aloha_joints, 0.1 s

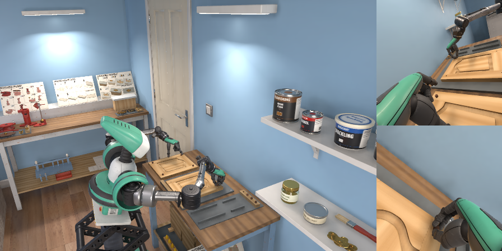R joints 105 34 -87 94 58 -71 58, 643 -65 50, 1 0 -100, 99 11 1, 3, tips 15 37 124, 23 53 125, 6 56 125, -10 43 56, -22 41 51. L joints 136 95 -116 109 135 -54 -41, 494 305 109, 6 -41 -91, -68 65 -34, 72, tips 15 12 123, 15 -105 124, 6 -44 74, -10 -40 66, -21 -40 59. Torso joints 131. Base. Camera -81 -1460 1089, 33 86 -38, 93 -37 -2
[2.379, 1.656, -2.027, 1.897, 2.351, -0.948, -0.708, 0.75, 0.015, 0.012, 0.123, 0.015, -0.105, 0.124, 0.006, -0.044, 0.074, -0.010, -0.040, 0.066, -0.021, -0.040, 0.059, 1.835, 0.593, -1.514, 1.635, 1.014, -1.238, 1.017, 0.03, 0.015, 0.037, 0.124, 0.023, 0.053, 0.125, 0.006, 0.056, 0.125, -0.010, 0.043, 0.056, -0.022, 0.041, 0.051, 0.131, 0.000, 0.000, 0.000]

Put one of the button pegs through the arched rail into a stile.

[2.379, 1.654, -2.028, 1.894, 2.352, -0.948, -0.709, 0.74, 0.015, 0.011, 0.123, 0.015, -0.106, 0.124, 0.006, -0.044, 0.074, -0.010, -0.040, 0.066, -0.021, -0.040, 0.059, 1.827, 0.594, -1.519, 1.633, 1.010, -1.233, 1.017, 0.00, 0.016, 0.052, 0.119, 0.022, 0.047, 0.123, 0.005, 0.046, 0.120, -0.010, 0.043, 0.056, -0.021, 0.041, 0.051, 0.130, 0.000, 0.000, 0.000]
